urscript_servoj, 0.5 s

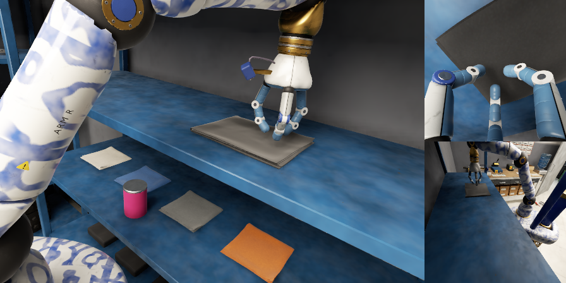R joints -14 24 15 62 -6 95 -47, 507 195 1255, -1 0 -100, 26 96 0, 32, tips 0 -25 145, 20 12 145, -20 12 145. Torso joints 591. Camera 295 -276 1424, 15 91 -39, 99 -13 10
servoj([-0.2520, 0.4239, 0.2541, 1.0765, -0.0973, 1.6578, -0.8264])
rq_move(198)
set_thumb([0.000, -0.025, 0.145])
set_index([0.020, 0.012, 0.145])
set_middle([-0.020, 0.012, 0.145])
set_torso([0.591])

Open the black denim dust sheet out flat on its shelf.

servoj([-0.2387, 0.4479, 0.2487, 1.0417, -0.1013, 1.6689, -0.8481])
rq_move(183)
set_thumb([0.000, -0.028, 0.147])
set_index([0.025, 0.014, 0.147])
set_middle([-0.024, 0.014, 0.147])
